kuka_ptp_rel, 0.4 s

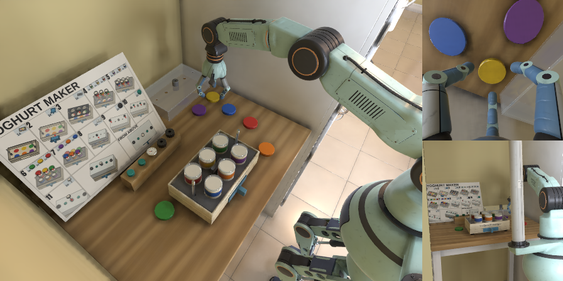R joints 10 62 40 1 70 -10, 662 -121 856, 0 0 -100, 100 0 0, 70, tips 0 -43 147, 37 21 146, -37 21 147. Torso joints 255. Base. Camera 221 545 1527, 34 -53 -78, -81 -59 4

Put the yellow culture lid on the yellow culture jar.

PTP_REL {A1 -0.03, A2 1.67, A3 0.08, A4 0.01, A5 -1.75, A6 -0.02}
GRIP(46.4)
SET_thumb({thumb_x 0.0, thumb_y 12.3, thumb_z 0.0})
SET_index({index_x -10.1, index_y -6.3, index_z 0.0})
SET_middle({middle_x 10.2, middle_y -6.2, middle_z 0.0})
